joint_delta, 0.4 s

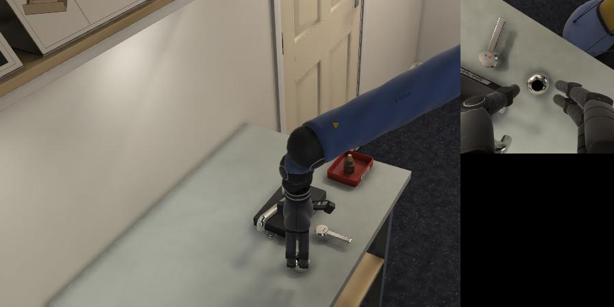R joints 136 29 -127 119 -61 29 38, 658 -134 924, 0 0 -100, -72 69 1, 66, tips 0 -45 177, 15 43 178, -15 43 178. Torso joints 480. Camera -25 416 1896, 70 -39 -60, -56 -82 -10

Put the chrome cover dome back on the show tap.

R465512516507486468501501t500500500i500501500m500501500
